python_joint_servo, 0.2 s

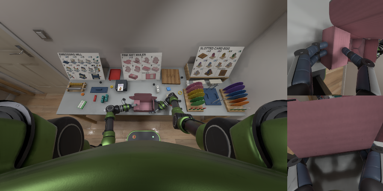R joints 8 13 43 43 -109 -34, 417 -73 21, 10 87 -48, 99 -10 3, 107, tips 0 -64 146, 12 61 147, -12 58 148. L joints 11 -15 85 83 -80 51, 413 89 63, 41 -55 -72, -1 -80 61, 36, tips 0 26 144, 12 -27 146, -12 -28 146. Torso joints 747. Base. Head 0 64. Camera 94 0 951, 43 0 -90, 0 -100 0
right.servo_j([0.138, 0.232, 0.754, 0.752, -1.910, -0.586])
right.gripper.move(0.107)
right.move_thumb(0.000, -0.064, 0.146)
right.move_index(0.012, 0.061, 0.147)
right.move_middle(-0.012, 0.058, 0.148)
left.servo_j([0.199, -0.268, 1.483, 1.456, -1.401, 0.889])
left.gripper.move(0.036)
left.move_thumb(0.000, 0.026, 0.144)
left.move_index(0.012, -0.027, 0.146)
left.move_middle(-0.012, -0.028, 0.146)
torso.move(0.747)
base.move(0.000, 0.000, 0.000)
head.move(-0.001, 1.122)

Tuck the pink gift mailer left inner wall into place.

right.servo_j([0.137, 0.231, 0.752, 0.753, -1.905, -0.589])
right.gripper.move(0.092)
right.move_thumb(0.000, -0.058, 0.148)
right.move_index(0.012, 0.058, 0.148)
right.move_middle(-0.012, 0.054, 0.149)
left.servo_j([0.034, -0.336, 1.616, 1.275, -1.139, 0.919])
left.gripper.move(0.033)
left.move_thumb(0.000, 0.024, 0.144)
left.move_index(0.012, -0.025, 0.146)
left.move_middle(-0.012, -0.024, 0.145)
head.move(0.000, 1.122)
